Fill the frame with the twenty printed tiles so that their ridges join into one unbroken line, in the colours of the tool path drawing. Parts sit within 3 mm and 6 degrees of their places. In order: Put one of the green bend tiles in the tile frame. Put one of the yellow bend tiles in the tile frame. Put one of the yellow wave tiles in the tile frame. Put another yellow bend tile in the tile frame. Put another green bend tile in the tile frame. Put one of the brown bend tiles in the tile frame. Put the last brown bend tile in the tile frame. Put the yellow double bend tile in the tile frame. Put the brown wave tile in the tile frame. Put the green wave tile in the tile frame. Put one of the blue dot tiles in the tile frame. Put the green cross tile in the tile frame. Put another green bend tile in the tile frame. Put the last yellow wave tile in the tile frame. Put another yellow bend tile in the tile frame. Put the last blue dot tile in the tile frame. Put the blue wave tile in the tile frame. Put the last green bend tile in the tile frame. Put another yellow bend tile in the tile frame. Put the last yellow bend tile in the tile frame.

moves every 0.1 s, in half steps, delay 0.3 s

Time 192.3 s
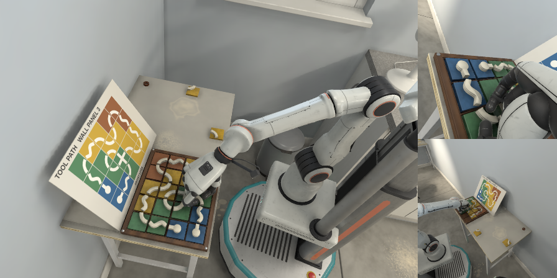C550 R519728364496600496416495445008t524546654i525586656m509564589r486560580l469559573e641629404

R514472583500498500500m500500503r500499504l501500503
R516484599m500500503r500500503l501500502
R518494608502498499500m500500503r500500503
R518500612502498499500l500500502
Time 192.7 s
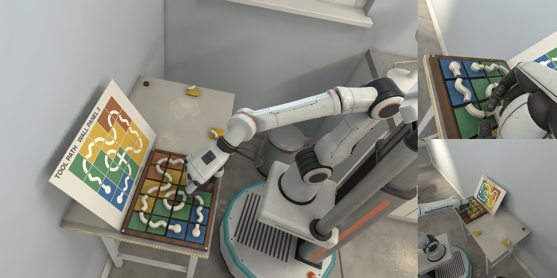C550 R520721371496600496416494445007t524546655i525587656m509563599r486558587l469556579e647630403

R520502614502498499500m500500503r500500503l500500503
R522502617m500500503r500500503
R521502615502498496500
R520506614502496496500m500500502r500499502l501500501
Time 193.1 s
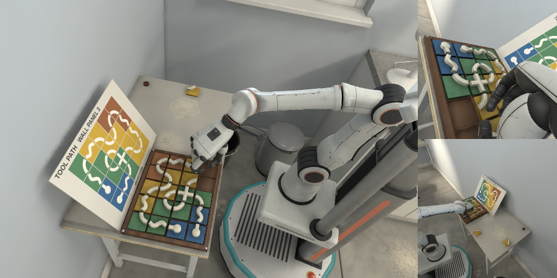C550 R524718394494600495418493444007t524546655i525587656m509562602r486558590l470556582e649630397

R518510612503496498500
R520516608
R517520598503498498500
R514522583
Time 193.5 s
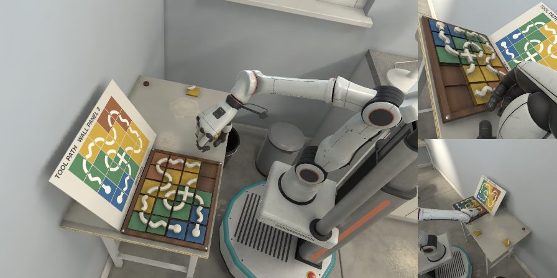C550 R529718419494600495419492442007t524546655i525587656m509562605r486557593l470556584e641629394

R510520558
R506514531
R504510512
hold
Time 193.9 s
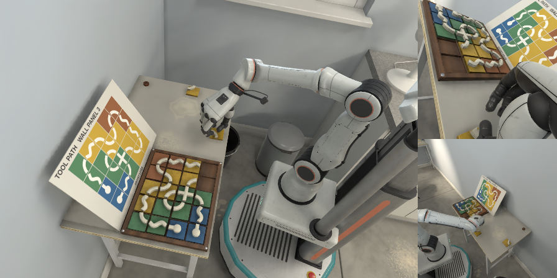C550 R533722439494600495420492441007t524546655i525587656m509562605r486557594l470556584e631628399

hold
hold
R498508501500498500500
R498518501
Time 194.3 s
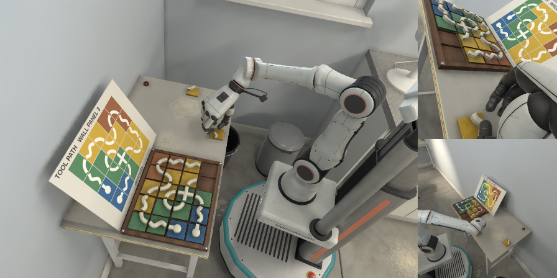C550 R534724444495600496420493441007t524546655i525587656m509562605r486557594l470556584e629628401

R500524503
R501524502
R500518500501500502500
R500514500t500503500i500498500
